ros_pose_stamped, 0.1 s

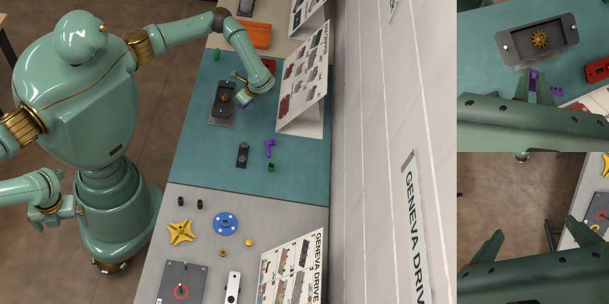R 368 -344 278, 0 0 -100, 65 76 0, 110. L 379 440 147, -44 8 -90, 1 100 8, 13. Base. Camera 1028 -493 1407, -34 46 -82, 77 64 4
right_pose: {position: {x: 0.3680, y: -0.3445, z: 0.2784}, orientation: {x: 0.349, y: 0.937, z: -0.001, w: 0.001}}
right_gripper: {position: 0.1100}
left_pose: {position: {x: 0.3792, y: 0.4397, z: 0.1467}, orientation: {x: 0.004, y: -0.974, z: -0.042, w: 0.224}}
left_gripper: {position: 0.0130}
base: {forward: 0.0000, left: 0.0000, turn_left: 0.000}

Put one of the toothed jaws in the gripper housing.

right_pose: {position: {x: 0.3696, y: -0.3439, z: 0.2779}, orientation: {x: 0.349, y: 0.937, z: -0.002, w: 0.001}}
left_pose: {position: {x: 0.3809, y: 0.4401, z: 0.1460}, orientation: {x: 0.004, y: -0.973, z: -0.043, w: 0.225}}
left_gripper: {position: 0.0000}
base: {forward: -0.0024, left: -0.0027, turn_left: 0.011}
